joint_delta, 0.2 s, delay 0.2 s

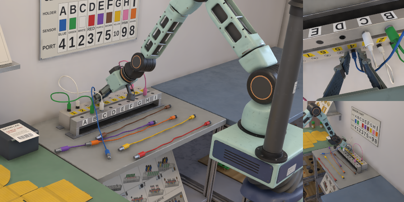R joints 0 45 8 108 13 -18 -16, 691 70 87, 70 7 -71, -10 100 0, 24. Torso joints 352. Base. Camera -614 1305 855, 59 -70 -39, -74 -67 9

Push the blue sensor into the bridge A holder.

R496463495517507520500500 B500500500
